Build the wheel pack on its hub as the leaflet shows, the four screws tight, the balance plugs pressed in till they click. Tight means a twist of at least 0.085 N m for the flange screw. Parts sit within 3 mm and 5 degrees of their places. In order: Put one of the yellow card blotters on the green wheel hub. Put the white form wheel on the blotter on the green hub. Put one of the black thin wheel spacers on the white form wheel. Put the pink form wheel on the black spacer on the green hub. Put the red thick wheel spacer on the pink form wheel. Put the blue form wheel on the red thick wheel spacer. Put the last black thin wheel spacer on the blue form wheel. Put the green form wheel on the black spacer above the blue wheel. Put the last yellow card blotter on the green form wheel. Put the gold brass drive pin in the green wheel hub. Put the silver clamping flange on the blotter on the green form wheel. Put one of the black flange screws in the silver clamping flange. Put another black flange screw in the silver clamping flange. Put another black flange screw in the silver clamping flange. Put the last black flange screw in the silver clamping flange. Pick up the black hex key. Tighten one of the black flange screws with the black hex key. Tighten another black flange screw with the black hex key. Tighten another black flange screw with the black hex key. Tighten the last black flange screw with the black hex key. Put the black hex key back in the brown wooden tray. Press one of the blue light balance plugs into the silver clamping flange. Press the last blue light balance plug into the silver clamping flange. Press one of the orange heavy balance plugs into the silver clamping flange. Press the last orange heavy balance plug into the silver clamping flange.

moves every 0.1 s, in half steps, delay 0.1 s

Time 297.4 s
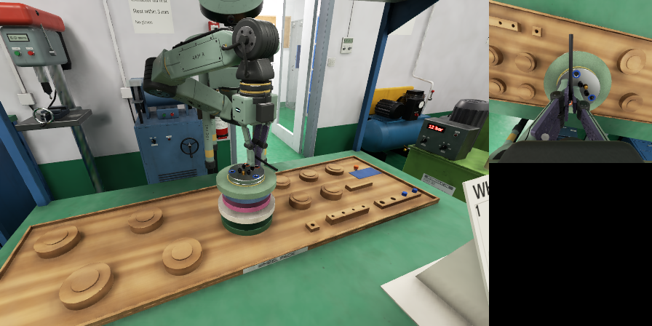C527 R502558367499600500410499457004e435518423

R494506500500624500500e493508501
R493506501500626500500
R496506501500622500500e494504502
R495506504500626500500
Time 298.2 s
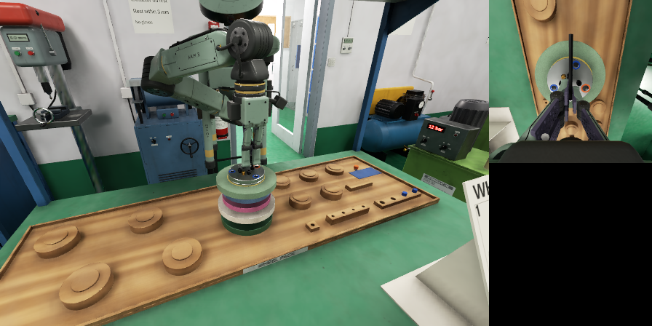C527 R500558368499600500478500598004e433517425

hold
R502506499500506500500
hold
R502504499
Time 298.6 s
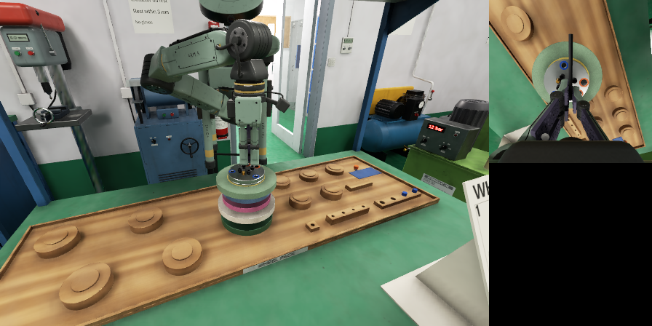C527 R500558369499600500510500600004e433516426

R502498499
R502492499502494499500
R502490496502452499500
R500496494500406500500e500532479
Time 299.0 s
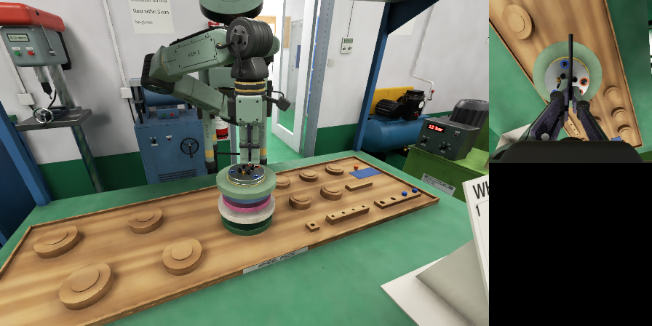C527 R500557368500600500505500600004e433516426

R502500493500382500500
R505500493500380500500e503540473
R506502495500378500500e506534476
R505502496500378500500e507514486
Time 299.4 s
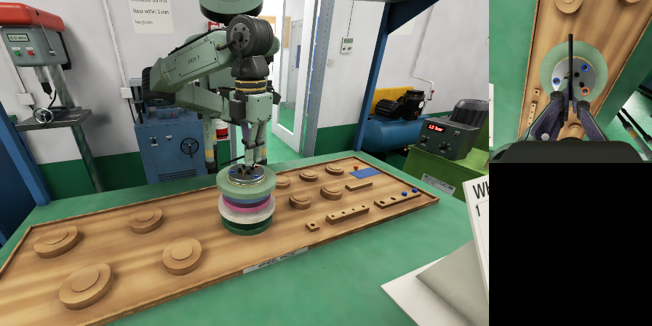C527 R501556367500600500428500570004e434524421

R506500498500378500500e506506492
R507500499498380501500e506496498
R507500502498380501500e504496499
R507500502500378500500e503504495
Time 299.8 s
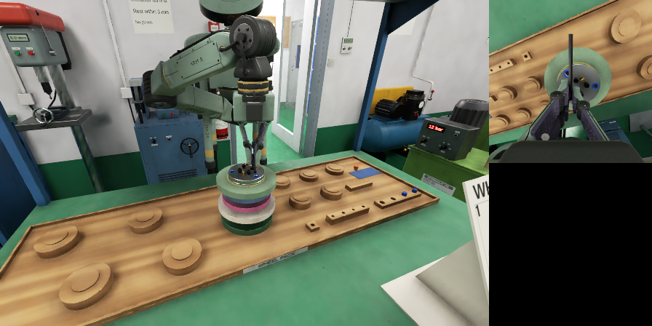C527 R502556367500600500401500487004e435526419

R505500503500378500500e503500497
R505500503500378500500e502500499
R504500505500378500500e501496502
R502500506500376500500e500500500
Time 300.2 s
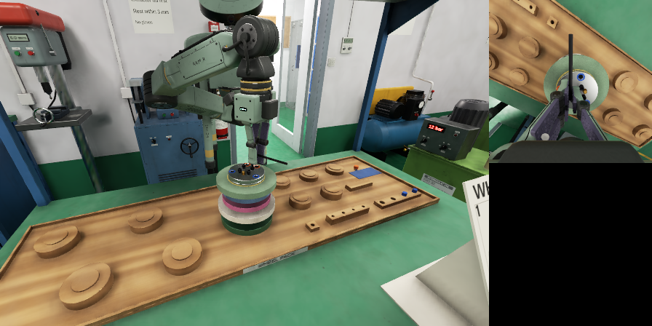C527 R503556367500600500449500414004e435526419

R501500507500380500500e497498503
R499500508500378500500e496502501
R498500507500378500500e495498504
R495502504500380500500e497502503
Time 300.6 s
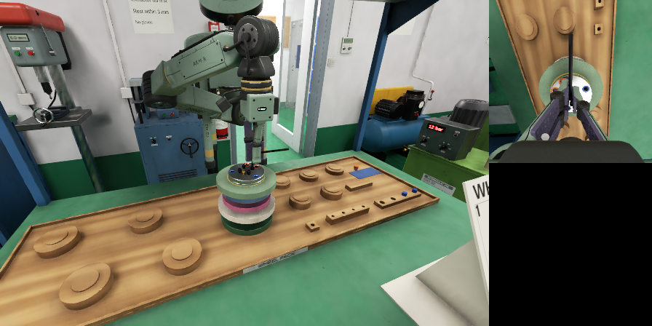C527 R503556369500600500534500406004e435526419

R494500502500376500500e495500504
R494500502500378500500e496504501
R494500502500380500500e495498504
R493502501500376500500e495494507
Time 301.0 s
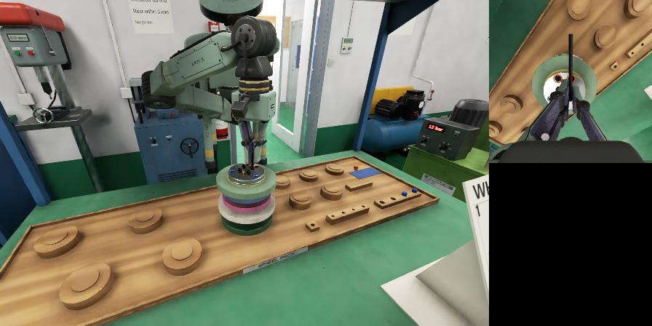C527 R502556369500600500595500468004e434526420

R492500499500378500500e495500504
R492500499500386500500e498516494
R494506500500430500500
R500512500500482500500
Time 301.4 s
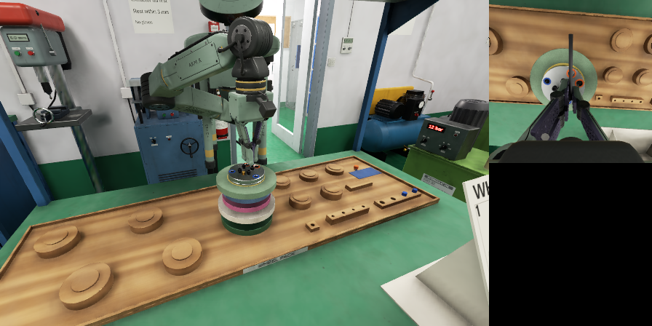C527 R500557369500600500587500548004e433527420

R504508502501544502500e501484507
R507506502501594502500e502468514
R508508501500616500500e502464517
R507508499500622500500e502476511
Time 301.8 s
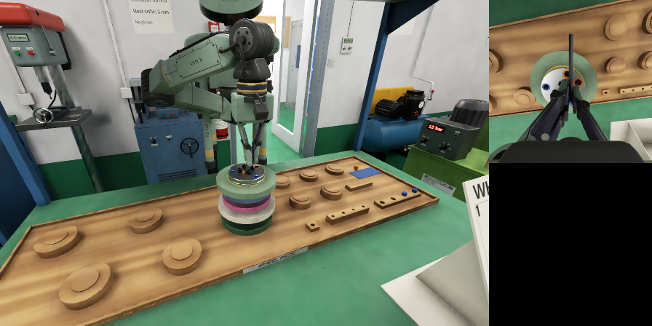C527 R501557370499600500600501510004e433525421

R509508498500622500500e505478509
R507508496502624499500e508470512
R506508495502626499500e505486506
R506508495500624500500e504498499
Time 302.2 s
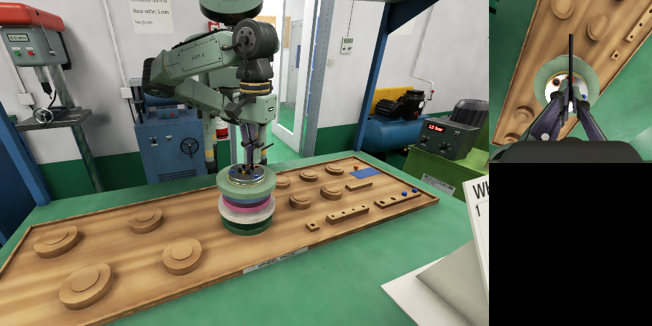C527 R502557369500600500570500429004e434518424

R505508493500624500500e503504495
R502508493499622498500e502500499
R501508492500624497500e499502498
R499508493500626497500e499506496
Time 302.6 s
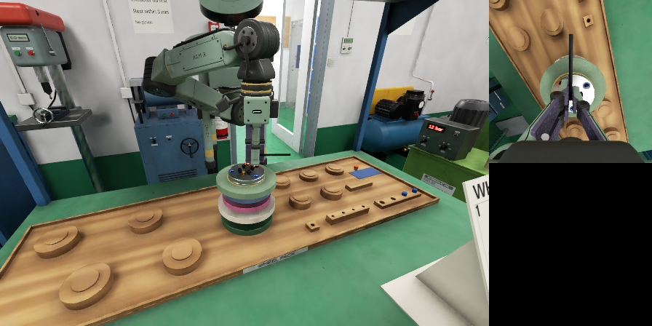C527 R503557368499600500488500401004e435518423

R498508494500622500500e499502498
R498508494500624500500e497510497
R496508495500626500500
R496508495499624498500e494504502
